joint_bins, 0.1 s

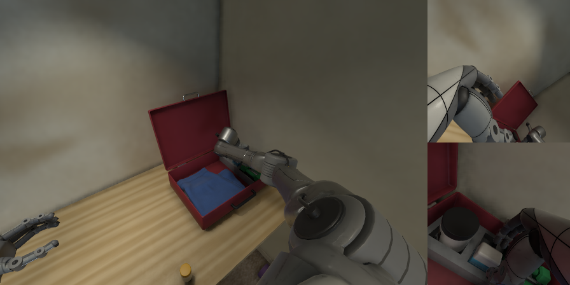R joints 35 50 -37 50 26 -77 102, 633 -701 913, 2 -1 -100, -7 -100 1, 43, tips 14 21 134, 25 80 135, 7 81 136, -11 81 132. L joints 36 66 -60 126 104 13 48, 555 90 1169, -7 -100 0, -100 7 -3, 59, tips 12 -13 134, 25 -88 136, 7 -88 135, -11 -89 132. Torso joints 883. Base. Head -41 36. Camera 122 -59 1598, 61 -54 -58, -66 -75 0

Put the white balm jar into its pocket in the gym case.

128 131 126 133 131 125 130 106 128 128 128 128 128 128 128 128 128 128 128 128 128 128 128 128 128 128 128 145 128 128 128 128 128 128 128 128 128 128 128 128 128 128 128 128 128 128
